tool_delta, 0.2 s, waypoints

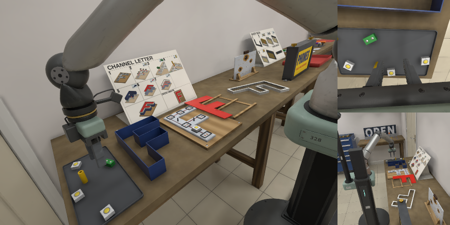R -223 275 333, -4 100 -4, 71 0 -70, 38. Camera 1148, -6 44 89, 99 12 0

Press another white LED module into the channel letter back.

R455491508501499498500
